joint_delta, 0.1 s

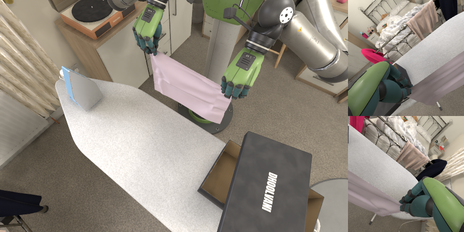R joints 72 29 -53 116 47 -114 68, 518 -103 1135, 0 -1 -100, 99 -10 0, 0, tips 14 41 126, 22 49 125, 3 48 127, -12 47 122, -27 49 109. L joints 65 41 -43 115 52 -100 45, 546 183 1131, 1 0 -100, -99 11 -1, 0, tips 13 -43 124, 23 -49 125, 3 -49 126, -13 -47 122, -27 -49 109. Camera 900 217 1588, -39 -25 -89, -51 86 -2

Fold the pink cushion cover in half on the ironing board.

Rt503520493i498490496m501494497r500501500l500500500 Lt503486495i498509497m501505498l500499500
